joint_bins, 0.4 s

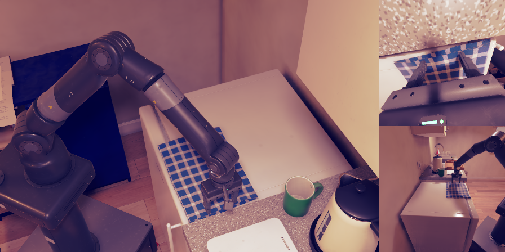R joints 60 40 -33 94 26 54 28, 128 -605 868, 0 1 -100, -77 64 0, 78. Camera -564 -896 2038, 59 33 -74, 44 -90 -5

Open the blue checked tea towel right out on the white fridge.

127 127 127 128 127 128 129 182
